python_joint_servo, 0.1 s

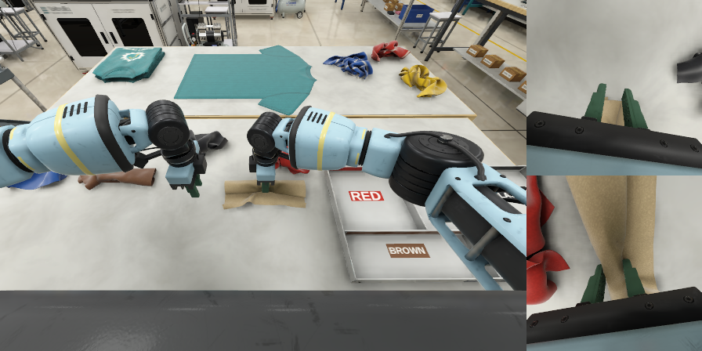R joints 97 8 -94 70 79 -80 -26, 532 -6 842, 1 0 -100, -100 0 -1, 27. L joints 102 40 -92 105 82 -85 -24, 473 180 907, 0 0 -100, 100 1 0, 26. Torso joints 453. Base. Head 0 52. Camera 161 0 1360, 62 0 -79, 0 -100 0
right.servo_j([1.699, 0.131, -1.642, 1.229, 1.370, -1.391, -0.446])
right.gripper.move(0.027)
left.servo_j([1.786, 0.705, -1.601, 1.835, 1.424, -1.479, -0.422])
left.gripper.move(0.026)
torso.move(0.453)
base.move(0.000, 0.000, 0.000)
head.move(0.000, 0.908)

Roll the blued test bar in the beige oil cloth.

right.servo_j([1.705, 0.161, -1.661, 1.318, 1.302, -1.361, -0.372])
right.gripper.move(0.017)
head.move(-0.001, 0.907)
